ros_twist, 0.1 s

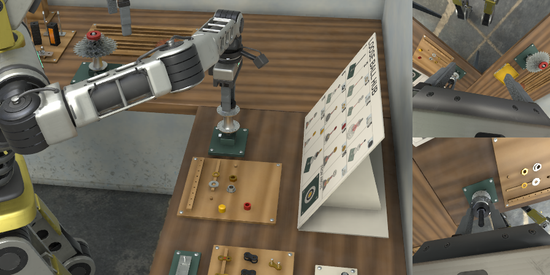R 533 -14 119, 0 0 -100, -58 -81 0, 36. L 319 121 324, 0 0 -100, 0 100 0, 110. Base. Camera 1 -1300 1046, 28 75 -60, 93 -36 -3

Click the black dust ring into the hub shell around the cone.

right_twist: {linear: {x: 0.000, y: 0.001, z: -0.004}, angular: {x: 0.00, y: 0.00, z: 0.00}}
right_gripper: {position: 0.051}
left_twist: {linear: {x: 0.000, y: 0.000, z: 0.000}, angular: {x: 0.00, y: 0.00, z: 0.00}}
left_gripper: {position: 0.110}
cmd_vel: {linear: {x: 0.000, y: 0.000}, angular: {z: 0.00}}
